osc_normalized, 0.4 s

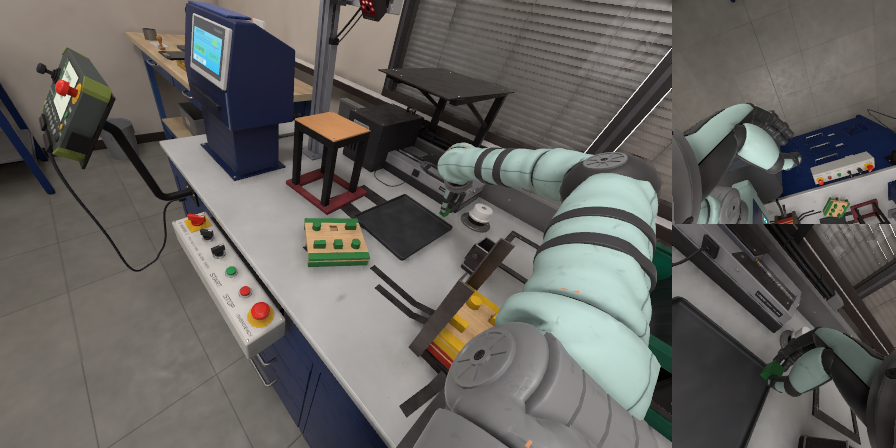R 352 -765 76, 0 0 -100, -15 -99 0, 15, tips 13 24 104, 20 52 105, 5 51 105. L 400 479 421, 43 -81 -41, 20 -36 91, 21, tips 13 -23 104, 21 -56 105, 6 -56 105. Base. Head -43 32. Camera 170 -63 498, 49 -58 -65, -67 -73 15

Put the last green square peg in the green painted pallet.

[0.290, 0.557, 0.074, 0.000, 0.003, 0.521, 1.00, 0.001, 0.016, -0.007, -0.002, -0.013, -0.003, 0.001, -0.008, 0.002, 0.000, 0.004, -0.002, 0.000, 0.000, 0.000, 0.49, 0.000, 0.000, 0.000, 0.000, 0.000, 0.000, 0.000, 0.000, 0.000, 0.000, 0.000, 0.000, 0.000, 0.000]
